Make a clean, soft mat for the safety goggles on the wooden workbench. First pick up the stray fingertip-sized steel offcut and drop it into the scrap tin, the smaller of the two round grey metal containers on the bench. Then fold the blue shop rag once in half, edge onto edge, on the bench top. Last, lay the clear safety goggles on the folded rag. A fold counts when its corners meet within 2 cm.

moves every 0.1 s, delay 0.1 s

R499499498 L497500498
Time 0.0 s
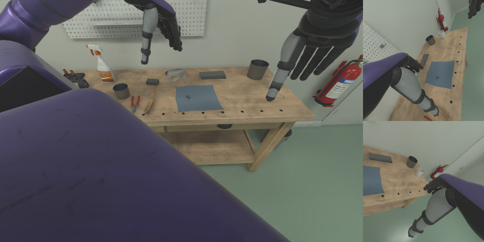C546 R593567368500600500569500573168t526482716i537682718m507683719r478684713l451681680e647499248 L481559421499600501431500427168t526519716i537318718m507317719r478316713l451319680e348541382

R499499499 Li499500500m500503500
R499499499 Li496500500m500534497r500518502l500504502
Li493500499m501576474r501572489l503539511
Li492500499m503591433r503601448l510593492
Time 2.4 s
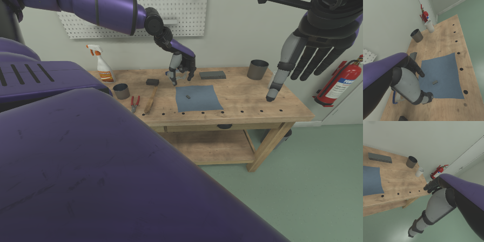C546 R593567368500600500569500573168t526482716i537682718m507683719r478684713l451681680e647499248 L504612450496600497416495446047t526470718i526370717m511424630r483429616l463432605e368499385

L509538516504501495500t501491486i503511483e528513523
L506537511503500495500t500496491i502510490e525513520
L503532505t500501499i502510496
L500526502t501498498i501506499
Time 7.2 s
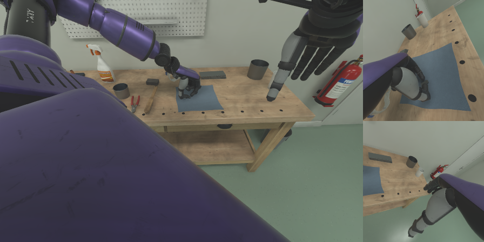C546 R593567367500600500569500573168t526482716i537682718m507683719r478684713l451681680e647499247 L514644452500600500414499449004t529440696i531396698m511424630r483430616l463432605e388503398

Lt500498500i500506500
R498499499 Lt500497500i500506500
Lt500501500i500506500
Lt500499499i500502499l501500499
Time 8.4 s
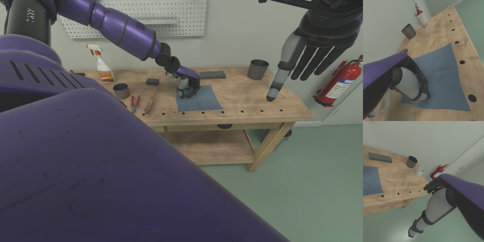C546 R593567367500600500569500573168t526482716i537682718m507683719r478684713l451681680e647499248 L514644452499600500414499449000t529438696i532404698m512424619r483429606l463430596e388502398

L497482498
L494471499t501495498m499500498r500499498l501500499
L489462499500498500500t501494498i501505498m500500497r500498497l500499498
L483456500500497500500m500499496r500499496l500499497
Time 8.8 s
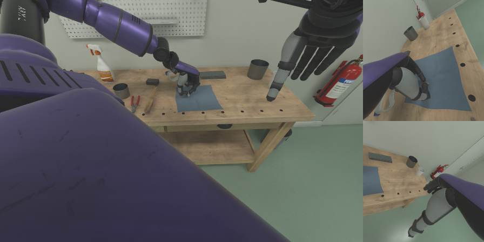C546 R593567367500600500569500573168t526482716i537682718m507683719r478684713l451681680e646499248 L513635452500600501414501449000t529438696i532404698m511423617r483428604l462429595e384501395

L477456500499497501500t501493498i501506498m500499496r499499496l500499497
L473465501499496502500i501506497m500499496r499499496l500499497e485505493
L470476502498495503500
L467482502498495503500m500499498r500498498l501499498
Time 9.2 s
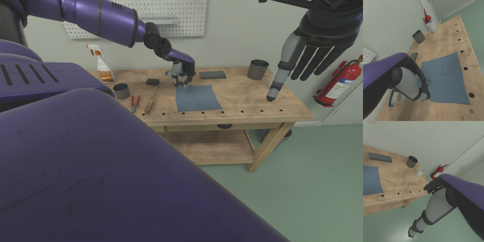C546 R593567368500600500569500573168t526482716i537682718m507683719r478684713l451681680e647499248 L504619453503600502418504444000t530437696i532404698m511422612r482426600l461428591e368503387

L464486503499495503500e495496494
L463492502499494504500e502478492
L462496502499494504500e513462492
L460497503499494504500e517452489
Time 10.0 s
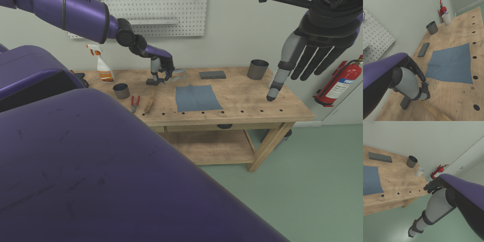C546 R593567367500600500569500573168t526482716i537682718m507683719r478684713l451681680e647499248 L473614455506600503431506428000t530437696i532404698m512421611r482425598l462427589e353490367

L444499504499490503500e501485488
L443500504499490504500e502487490
L443500504499490504500e503488491
L443500503499490504500e503489492
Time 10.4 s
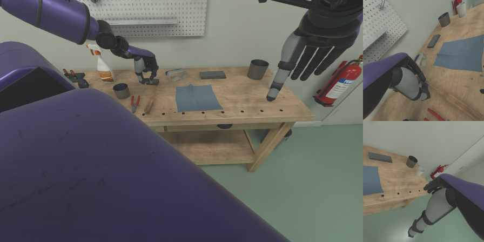C546 R593567367500600500569500573168t526482716i537682718m507683719r478684713l451681680e647499248 L449615457506600505442507419000t530437696i532404698m512421611r482425598l462427589e348481353

L443499503500490503500e503491493
L443499503500490503500e502492495
L443500503500490503500e503493496
L444501503500490502500e503496498
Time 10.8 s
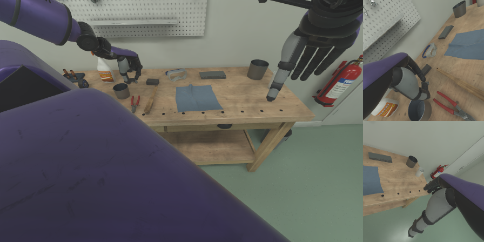C546 R593567368500600500569500573168t526482716i537682718m507683719r478684713l451681680e647499248 L425615459505600507455508411000t530437696i532404698m512421611r482425598l462427589e346475342

L449505503499491502500e500502502
L455508503499492503500
L467511502500494503500
L477511501500496502500
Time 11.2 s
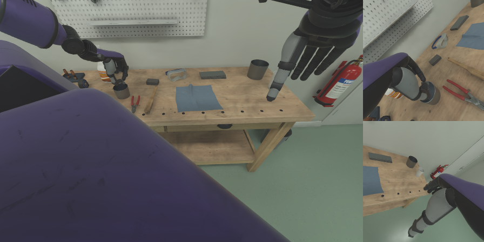C546 R593567368500600500569500573168t526482716i537682718m507683719r478684713l451681680e647499248 L405618460504600508466509406000t529437696i532404698m512421611r482425598l462427589e344474335

L488506501
L495501500
hold
L499498499
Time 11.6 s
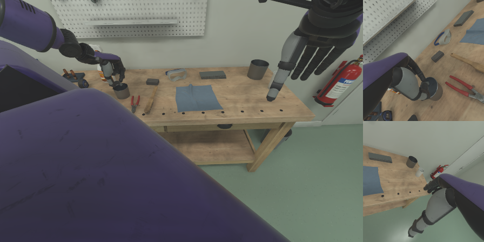C546 R593567368500600500569500573168t526482716i537682718m507683719r478684713l451681680e647499247 L400620460504600507469508405000t530437696i532404698m512421611r482425598l462427589e341476335

hold
L499499500500500501500
L499499499t500497499i500503499
L499499499t501500500i500501500l500500501
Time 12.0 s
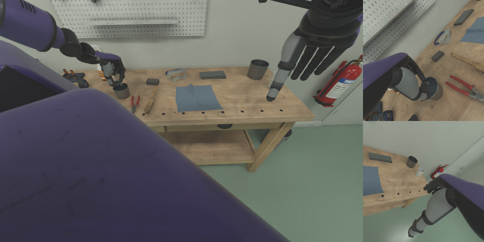C546 R593567368500600500569500573168t526482716i537682718m507683719r478684713l451681680e647499248 L401620461502600507468508405000t529437696i532404698m512421611r482425598l462427589e341476335

Lt500502500i500498500l500500501
Lt500503500i500497500l501500500
Lt499505500i499493500m500501502r500501501l501501501
Lt500509500i499488500m500503507r500501503l501503505
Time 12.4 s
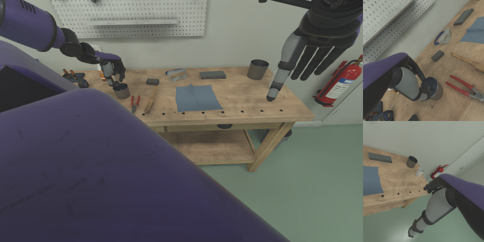C546 R593567368500600500569500573168t526482716i537682718m507683719r478684713l451681680e647499248 L400620460502600507469508405002t529440696i531402699m512421611r482425599l461427590e341477335

Lt500505499i499490499m500501510r500504511l502505507
Lm499500511r500501508l501503509
Lm499500510r500501504l501500506
Li499500500m500500504r500500504l500499505
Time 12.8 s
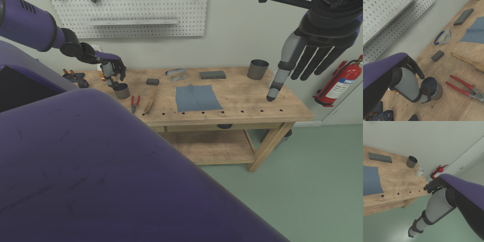C546 R593567368500600500569500573168t526482716i537682718m507683719r478684713l451681680e647499248 L400620460502600507469508405013t529446695i530390698m511423623r483428608l462432599e341477335

L499492499m500500504l501500503
L500481499m500500503r500500504l501500503e510491507
L506470497r500500503l501501502e504494500
L517463494500500500500m500500502r500501503e502496497
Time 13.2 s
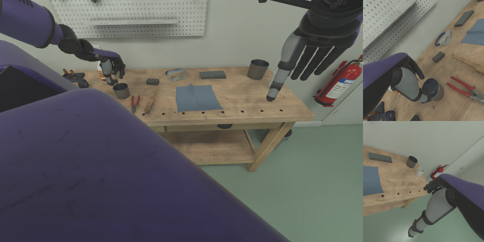C546 R593567368500600500569500573168t526482716i537682718m507683719r478684713l451681680e647499247 L401615460502600508469508405013t529446695i530390698m511424628r483428613l463431603e343474334

L521466494e500500500
L521477494r500501502e495510506
L514488496e492515511
L505496498e496512514
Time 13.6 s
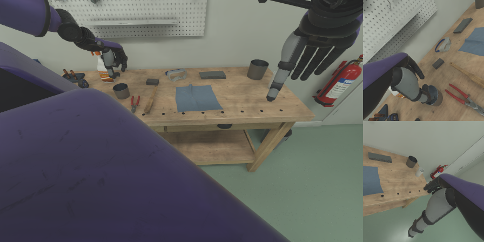C546 R593567368500600500569500573168t526482716i537682718m507683719r478684713l451681680e646499248 L409603458502600508469508405012t529445695i530390698m511424629r483430615l463432604e341472327

hold
hold
hold
L499499499
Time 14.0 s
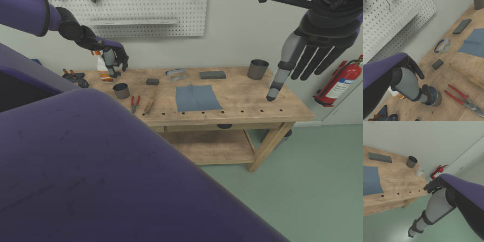C546 R593567368500600500569500573168t526482716i537682718m507683719r478684713l451681680e647499248 L410603458502600508469508405012t529446695i530390698m511424629r483430616l463432604e340474327

hold
L499498499
hold
hold
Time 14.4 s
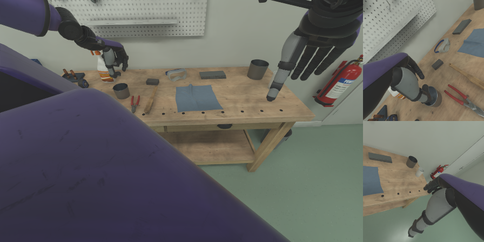C546 R593567368500600500569500573168t526482716i537682718m507683719r478684713l451681680e647499248 L410602458502600508469508405012t529446695i530390698m511424629r483430616l463432604e339474327

hold
Lt500501502i500498503m500500502
Lt499513512i498482515m499502517
Lt498538523i500459522m497478558
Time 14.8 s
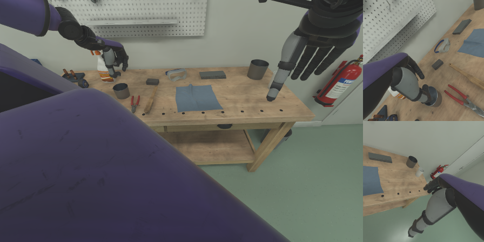C546 R593567368500600500569500573168t526482716i537682718m507683719r478684713l451681680e647499248 L410602458502600508469508405015t529447697i529387701m511425631r483430616l463432604e339474326

Lt498556519i505442515m497427581
Lt498555505i512453503m499408563
Lt499533497m502432524
Lt499515497i507492498m503465502
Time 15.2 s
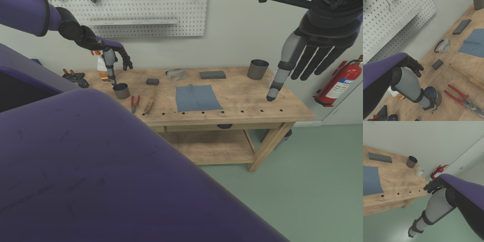C546 R593567368500600500569500573168t526482716i537682718m507683719r478684713l451681680e647499248 L410603458502600508469508405152t527511718i537322720m508343720r483430616l463432604e339474327

Lm502481499
Lm501489500
Li500499500
Ri501500500r500496501
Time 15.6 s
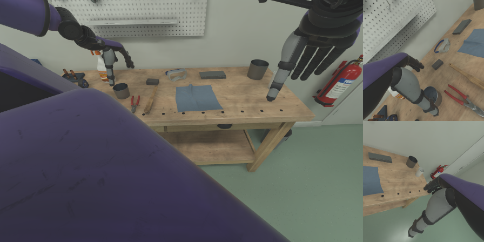C546 R593567368500600500569500573168t526482716i537682718m507683719r478684713l451681680e647499248 L410602458502600508469508405168t526518716i542318718m511317719r483430616l463432604e339474326

Ri502500500m501500500r500457500l502482508
Ri504500500m503500500r502406470l507431507
Rm504500500r504403425l512395469
Rr502443410l509418425
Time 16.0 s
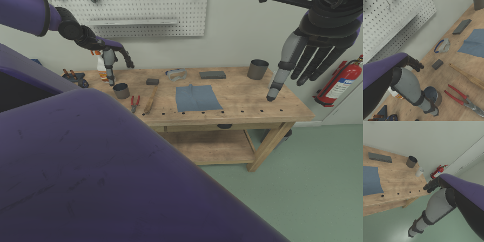C546 R593567367500600500569500573168t526481716i540682718m509683719r479603694l456626690e647499248 L410602458502600508469508405168t526519716i541317718m511317719r483430616l463432604e339474326

Rr502485443l504465427
Rr501499480l501497465
Rr501500496l501500491
Rr500500497l501500496
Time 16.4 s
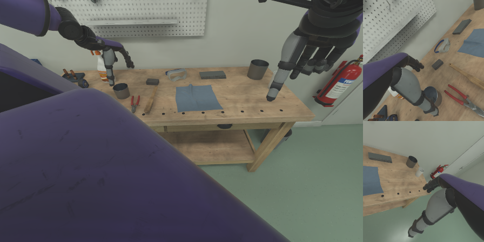C546 R593567368500600500569500573168t526481716i541682718m511683719r482570618l462566611e647499248 L410602458502600508469508405168t526519716i541317718m511317719r483430616l463432604e339474327

Rt500505501i500492501m500495500l501502494 L502499498t500489502i500508501m500505500
Rt500512502i500485501m500488500r500500499 L512499497500503500500t500482502i500514501m500512500
Rt500512501i501487500m500488500 L525500495499506500500t500484501i500513500m500512500
Rt500512500i501489500m500488500l500500499 L539501492499508501500t500489500i500511500m500512500
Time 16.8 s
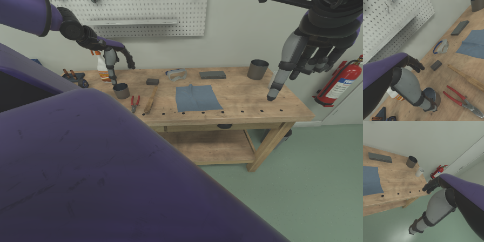C546 R593567368500600500569500573155t526491718i541669720m511674719r482570616l463568605e647499248 L414602458503600507466508406150t526504718i541330720m511326719r483430616l463432604e340474327

Rt500510500i500488500m500488500 L547502490499510501500t500489500i500512500m500512500
Rt500511500i500488500m500488500 L551502490500511500500t500488500i500512500m500512500
Rt500512500i500489500m500488500 L552502489500511499500t500488500i500511500m500512500
Rt500511500i500488500m500488500 L551502489499511499500t500490500i500512500m500512500
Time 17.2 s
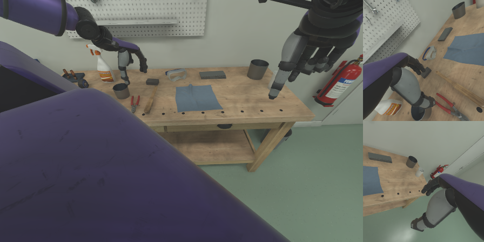C546 R593567368500600500569500573125t526505718i541654719m511658719r482570616l462568605e647499248 L435604453501600505453505412120t526489718i541345719m511342719r483430616l463432604e341477336

Rt500510500i500488500m500488500 L552501490499511499500t500491500i500512500m500512500e510521545
Rt500510500i500488500m500488500 L553501490500511498500t500491500i500512500m500512500e511523546
Rt500510500i500488500m500488500 L552502490500511498500t500491500i500512500m500512500e511528546
Rt500510500i500488500m500488500 L551502489500511498500t500491500i500512500m500512500e512532547
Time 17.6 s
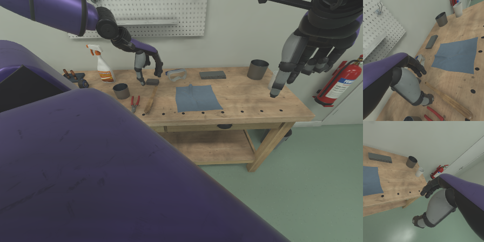C546 R593567368500600500569500573095t526519718i542638719m511642719r482570616l462568605e647499248 L458606449500600502439502421091t526477718i541361719m511358719r483430616l463432604e345482349

Rt500510500i500488500m500488500 L551502489500511497500t500491500i500512500m500512500e513535547
Rt500510500i500488500m500488500 L547501491500510497500t500491500i500512500m500512500e514535545
Rt500510500i500488500m500488500 L543501491500509497500t500490500i500512500m500512500e514535542
Rt500510500i500488500m500488500 L538500492501508496500t500490500i500512500m500512500e512539539
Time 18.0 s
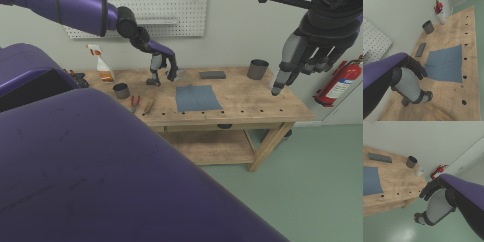C546 R593567368500600500569500573066t526532718i542622720m511626719r482570616l462568605e647499248 L479607445498600500428498431064t526465718i541377720m511374719r483430616l463432604e350491364

Rt500511500i500494500m500488500 L532500493501507496500t500489500i500505500m501512500e510538534
Rt500511500i500495500m500495500 L528500494501507496500t500489500i500505500m500505500e514528530
Rt500512500m500495500 L527500495501506496500t500500499i500502500e521516527
Rt500503499i500497499m500497499r500500499l501500499 L529499495501506496500t501493498i500507499m500505499r500500497l500499498e531494523
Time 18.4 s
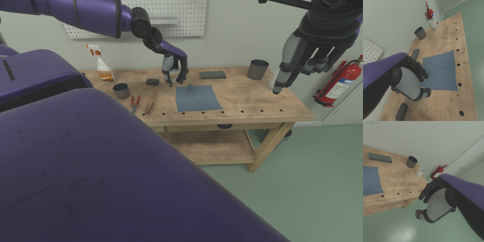C546 R593567368500600500569500573041t527545718i542612720m511614719r482570616l462568605e647499247 L494608442497600500420497439040t526452718i541387720m511386719r483430616l463432604e356500376

Rt501512497i499492498m500491498r500501496l501501496 L530500493500506496500t500497500i500501500m500502500r499500500l501500500e539481520
Rt500502500i500499500m500499500r500501500l501500500 L532500493501506496500t501493499i500503499m500503499r500500499l501500499e539484520
Rt500510498i499497499m500497499r500501498l500500498 L534503493501507496500t500502501i500498500m500499500r500500501l500500501e540493523
Rt499498501i501504501m500504501r500500502l500500502 L538505493501508496500t500498500i500501500m500501500e543496525
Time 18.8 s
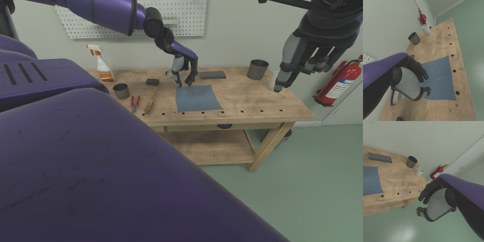C546 R593567368500600500569500573028t527554717i541607719m511608718r483571614l463568603e647499248 L508609439496600499415496448031t527447717i541391719m511389719r483430615l463432603e369493382

L540508493501508497500t500491498i499504499m500504498r500499496l500499497
L541510491501508497500t500499500i500498500m500499500r500500501l501500500
Ri500501500 L539513492501507496500
L537516493501507495500i501496501
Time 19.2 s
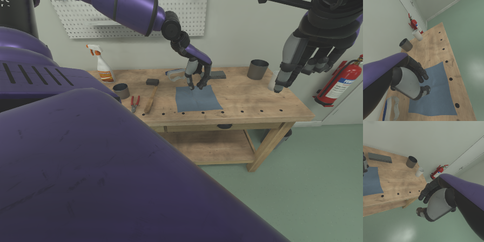C546 R593567368500600500569500573031t526553717i542610719m511611719r483571615l462569604e647499248 L525613436493600498409493459029t527445717i541390719m511390718r483430614l463431603e387489390

L533518494500506495500m500499501
L531519494500506496500
L529519494501505496500
L529519494501505496500
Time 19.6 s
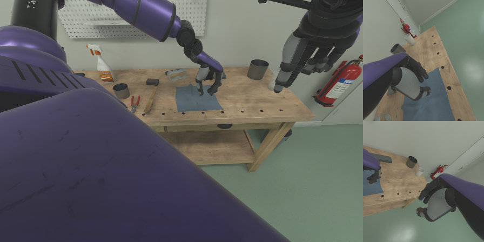C546 R593567367500600500569500573032t526553717i542610719m511611719r483571615l462569604e647499247 L540622433493600498405493469034t527448717i542388719m511388719r483430616l463432604e403491397

L526518494501505496500
L522515496501504497500
L515510497
L506503498501501497500
